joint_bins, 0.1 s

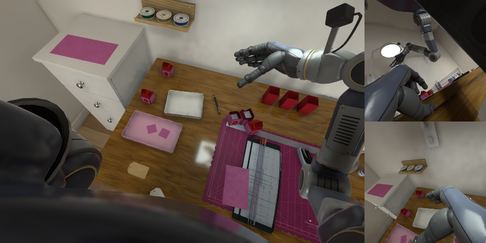R joints 26 45 -31 112 64 -91 56, 449 -21 1158, -22 78 -58, 98 19 -11, 96, tips 15 -12 123, 21 106 124, 4 106 125, -13 107 122, -28 104 102. L joints -16 -36 21 41 124 -112 -167, 51 109 757, 46 -80 -38, -19 32 -93, 19, tips 15 -22 125, 15 -69 126, 6 -43 74, -10 -40 66, -22 -39 60. Torso joints 630. Camera 92 21 1471, 44 15 -89, 32 -95 0

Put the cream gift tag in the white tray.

128 128 128 128 128 128 128 255 128 128 128 128 128 128 128 128 128 128 128 128 128 128 128 128 128 128 128 128 128 128 32 128 128 128 128 128 128 128 128 128 128 128 128 128 128 128 128
